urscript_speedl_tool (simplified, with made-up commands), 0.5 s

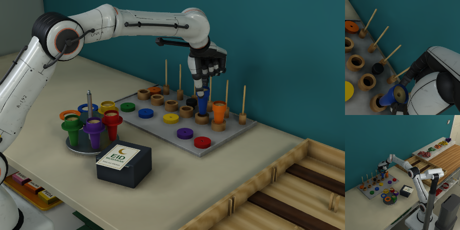R 104 644 1511, 10 100 1, 29 -4 96, 21, tips 22 37 176, 22 96 178, 9 62 93, -14 58 83, -30 58 75. Base. Camera 779, 0 44 90, 100 0 0

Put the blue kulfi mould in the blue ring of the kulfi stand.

speedl(in_tool([0.000, 0.001, -0.015, 0.00, 0.00, 0.00]), a=5)
rq_move(243)
set_thumb([0.000, 0.000, 0.000])
set_index([0.000, 0.000, 0.000])
set_middle([0.000, 0.004, -0.009])
set_ring([-0.002, 0.005, -0.006])
set_little([-0.002, 0.004, -0.006])
set_base([0.000, 0.000, 0.000])
